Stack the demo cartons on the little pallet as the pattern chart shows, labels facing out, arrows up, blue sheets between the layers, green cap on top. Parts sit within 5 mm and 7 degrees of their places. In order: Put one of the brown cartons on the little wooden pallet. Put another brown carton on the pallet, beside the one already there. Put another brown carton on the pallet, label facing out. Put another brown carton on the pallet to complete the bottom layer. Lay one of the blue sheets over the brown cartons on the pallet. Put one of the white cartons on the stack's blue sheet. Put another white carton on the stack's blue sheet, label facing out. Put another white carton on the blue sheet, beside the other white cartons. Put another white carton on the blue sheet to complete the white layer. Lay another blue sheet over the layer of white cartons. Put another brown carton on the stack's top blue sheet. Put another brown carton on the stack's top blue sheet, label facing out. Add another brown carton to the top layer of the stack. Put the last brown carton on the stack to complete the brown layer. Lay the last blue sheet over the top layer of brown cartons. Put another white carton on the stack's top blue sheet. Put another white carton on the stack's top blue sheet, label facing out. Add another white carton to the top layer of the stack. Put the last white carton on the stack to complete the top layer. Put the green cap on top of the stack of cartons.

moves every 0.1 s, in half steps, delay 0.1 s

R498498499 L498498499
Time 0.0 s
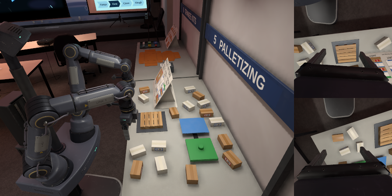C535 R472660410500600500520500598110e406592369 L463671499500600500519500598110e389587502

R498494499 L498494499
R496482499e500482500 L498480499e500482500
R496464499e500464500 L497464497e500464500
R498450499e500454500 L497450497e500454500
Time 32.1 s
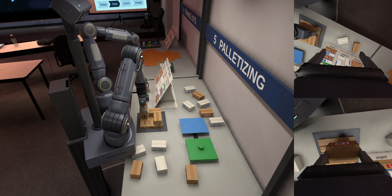C535 R483708509500600500500500600088e479585465 L473652570500600500467500594110e408568535

R500544498
R502536498502498500500
R504524498
R504516498
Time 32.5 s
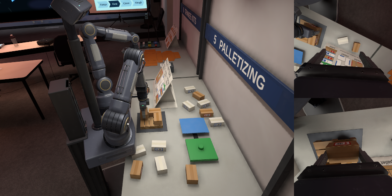C535 R483717509500600500499500600088e480591470 L473652570500600500467500594110e408568535

R502512498500500500514
R502506498500500500513
hold
R500500498
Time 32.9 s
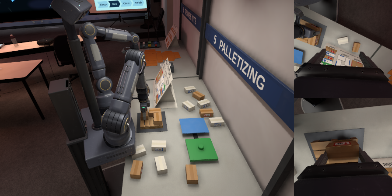C535 R484720509500600500499500600088e481592472 L473652570500600500467500594110e408568534

hold
hold
hold
hold
R500482498
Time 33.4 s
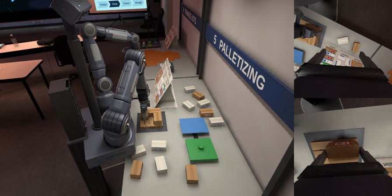C535 R484720509500600500499500600101e481593472 L473652570500600500467500594110e408568535

R500464498
R502442492
R510432482 L498500498500500500472
R528442458 L502512506
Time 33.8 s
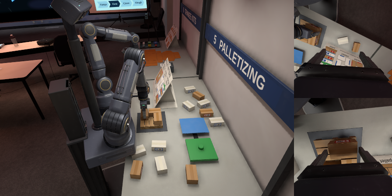C535 R484713509500600500499500600101e480588467 L473652570500600500467500594110e408568534

R548458434 L508530516
R560478418 L514554532500502500500
R564488414 L518574546502504500500
R562494416 L520584554
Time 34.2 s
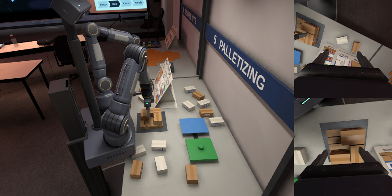C535 R493704497500600501499499600101e485580454 L475658574500600499467501594085e413568538

R564494414 L520590556502504498500
R562494412 L522588554500504498500
R564492412498500498500 L522588556
R564494412 L522588556502504500500
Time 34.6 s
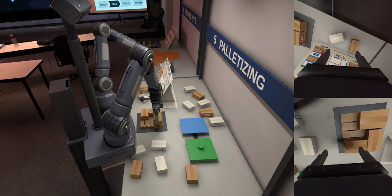C535 R507703480500600501499499600101e492577441 L479677586500600499470501595082e428573548

R562494414 L522588554
R562494412e526500428 L522590554502504498500
R562492416 L522586554
R560494420 L520584552502504498500
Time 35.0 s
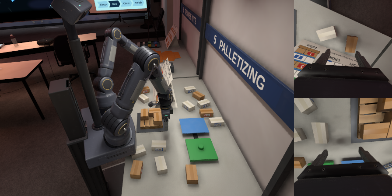C535 R521702462500600500499500600101e498577427 L484696598499600500472500596082e441584560

R552494428 L520574548
R538496444 L514556534500502500500
R524496464 L508534522
R510498482 L502514510
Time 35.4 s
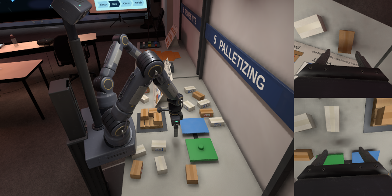C535 R532701447500600500499500600101e500577416 L488712608500600499474500597082e450597569

L500502502502500498500
hold
hold
hold
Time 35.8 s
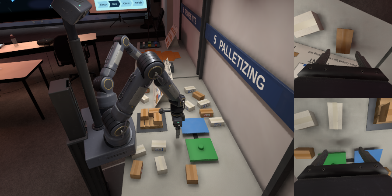C535 R533701445500600500499500600101e501577414 L489714609500600500474500597082e450599570

hold
L498496496
hold
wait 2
L500516498
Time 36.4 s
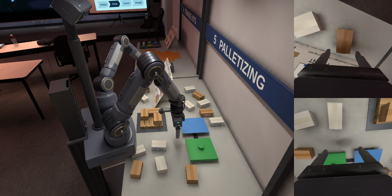C535 R533701445500600500499500600101e501577415 L489714609500600500474500597082e450598570

L500536500
L498550500
L498550502500502500500
L500538500
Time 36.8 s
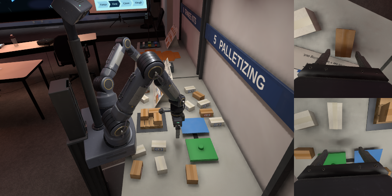C535 R533701445500600500499500600101e501577415 L489722609500600500475500597082e452603572

L502524500500500500462
L500510498
L498504498
hold
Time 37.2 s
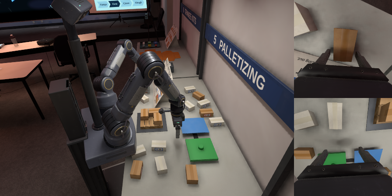C535 R533701445500600500499500600101e501577415 L489727609500600500475500597078e454607574

hold
hold
hold
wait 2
L498480498
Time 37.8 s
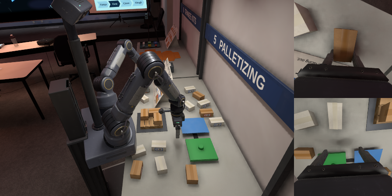C535 R533701445500600500499500600101e501577415 L489727609500600500475500597054e454607574

L500460496
L500434484502502500500
L500422466
L502426438500504500500
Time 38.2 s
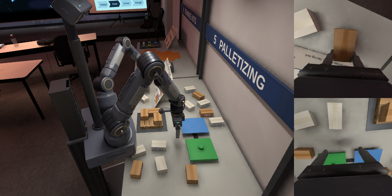C535 R533701445500600500499500600101e501577415 L489718607500600501476500597054e452602572

L502448412498506500500
L504466398500506500500
L504472392500506500500
L502476390500506500500
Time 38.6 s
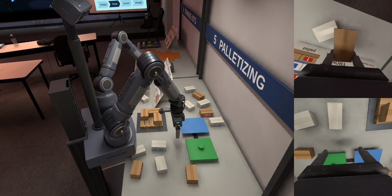C535 R533701445500600500499500600101e501577415 L490708589500600501479499598054e449589562

L502478392498506500500
L504482388498506500500
L505484390500506502500
L505488388500508502500
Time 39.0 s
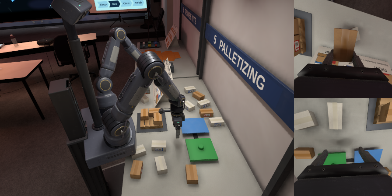C535 R533701445500600500499500600101e501577415 L491704566501600500484500599054e449581552

L503490390500508500500
L502494392500506500500
L504496392498506500500
L505500390498506500500
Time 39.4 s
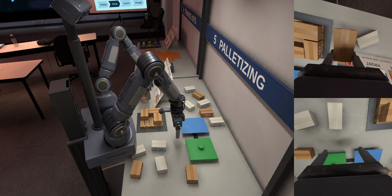C535 R533701445500600500499500600101e501577415 L492702543500600501489499599054e451576542

L503504390500506500500
L503508388500508500500
L502508392498508500500
L504510392498506500500
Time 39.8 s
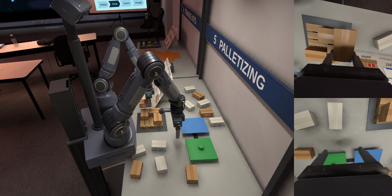C535 R533701445500600500499500600101e501577415 L493704520500600501494499600054e458575530

L502512392500506500500
L502512398500506500500
L502510408498506500500
L502506432
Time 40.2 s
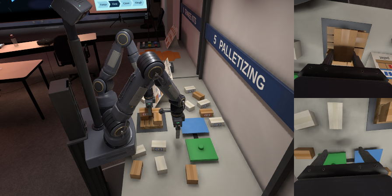C535 R533701445500600500499500600101e501577415 L494706497500600501498499600054e465576515

L500502458500502498500
L498500480
hold
hold
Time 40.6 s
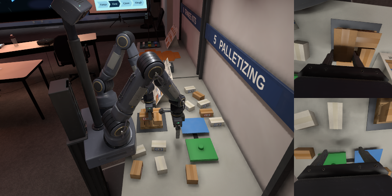C535 R533701445500600500499500600101e501577415 L494707489501600501499499600054e467577507

hold
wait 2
L498500502
hold
hold
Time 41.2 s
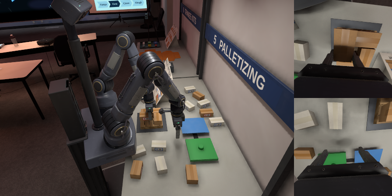C535 R533701445500600500499500600101e501577415 L494707490501600501499499600054e467577507

hold
L498514502498500502500
L498530500
L498542500
L498544500
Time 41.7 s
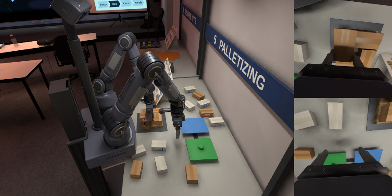C535 R533701445500600500499500600101e501577415 L494711490500600500499500600054e470580507

L500536504
L502522506
L502514506
L502512504500500500514
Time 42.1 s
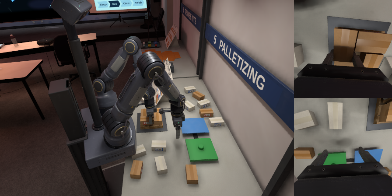C535 R534701445500600500499500600101e501577415 L495718490500600500500500600054e476585503

L500506502500500500512
hold
hold
hold
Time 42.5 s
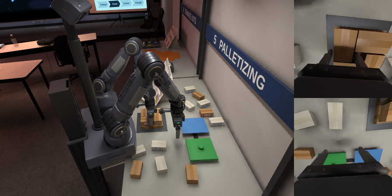C535 R533701445500600500499500600101e501577415 L495720491500600500499500600066e478586503

hold
R498500502504506502494 L498482500
R498500506506512504500 L498464502
R498500508510522508500 L496442508500504500500
R496502512512530512504 L492432522500508500500
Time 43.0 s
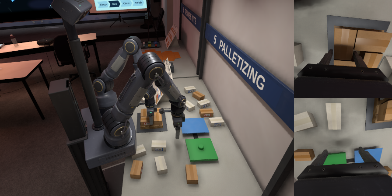C535 R533701445499600502503498600101e501578414 L496716491500600500499500600066e475583505

R496504514514532514500 L486440552500518500500
R496504514514532514500 L480460582500530500500
R498502514514534514500 L476478602500536500500
R496502514514534516500 L476490604500536500500
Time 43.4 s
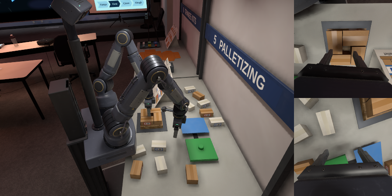C535 R533702448491599513526490596095e504580410 L493705501500600500513500599066e463576519

R496502512512532518500 L476494600500536500500
R498502512512532518500 L476494602500538500500
R498502512512532518500 L476492602502538500500
R496502512510532518500 L476492602502536500500
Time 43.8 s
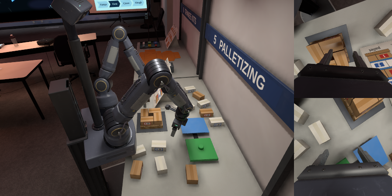C535 R533702451483595525550487585095e507583407 L488703523500600499539501592066e454575536

R498502512510532520500 L476494602502536500500
R498502512508532520500 L478494600500538500500
R498502512508532522500 L478494594500536500500
R498502512508532522500 L478494590502532500500
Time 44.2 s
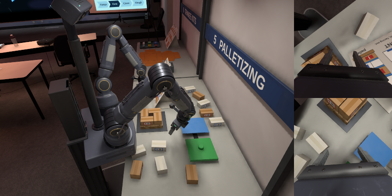C535 R533703453477590536571490570095e511586404 L484702544500600499562501578066e443576547

R498502512508532522500 L484494566502524500500
R498502512506532522500 L490496540502516500500
R498502512506530522500 L494498518500508500500
R500502512506530522500
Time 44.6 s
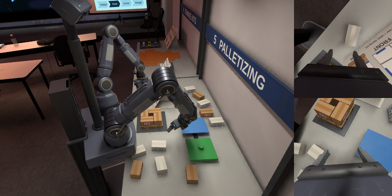C535 R533704456472584546586500551095e514590402 L480701559500600500575500566066e437577552

R500502512506530524500
R498502512504532524500
R500500512504530524500
R500502512504530522500
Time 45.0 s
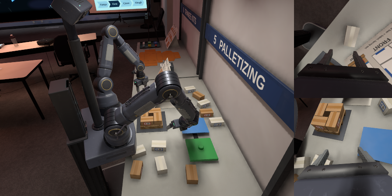C535 R533704459470577556594515531095e517593401 L480701560500600499576501565066e437577552

R500502512504530522500
R500502512502532524500
R502502512502530524500
R502502512504530524500
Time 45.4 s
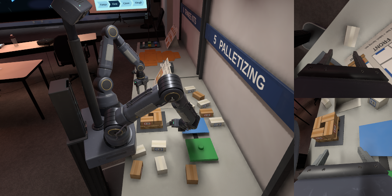C535 R533705462470571564595531510095e519596399 L480701560500600499576501565066e437577552

R502502512504532524500
R500502512502530524500
R500504512502530524500
R502504512502532524500
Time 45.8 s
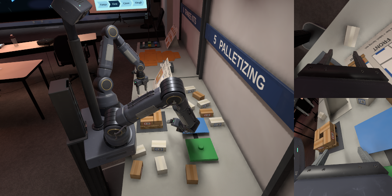C535 R534706464473564572587547490095e521599398 L480701560500600499576501565066e437577552

R504502512504532522500
R502502512504532522500
R502504512504532522500e506516480
R504504512504532522500
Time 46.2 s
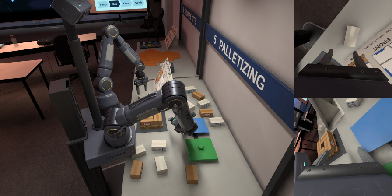C535 R535707467480559579573562472095e522602396 L480701560500600499576501565066e437577552

R504502512504532522500
R504502512506532520500
R504502512508532520500
R506504512508534520500
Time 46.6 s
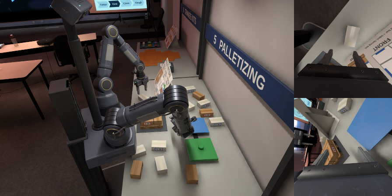C535 R536708470490554584554573459095e523605392 L480701560500600499576501565066e437577552

R506502512508532518500
R504504510510532518500
R504504510512532518500
R506502512514532518500
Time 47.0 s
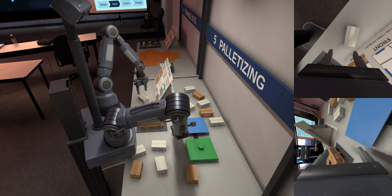C535 R537709473504548588532582453095e525611387 L480701560500600499576501565066e437577552

R506502512514534518500
R506500512516532516500
R506500510518530514500
R506502510520530514500
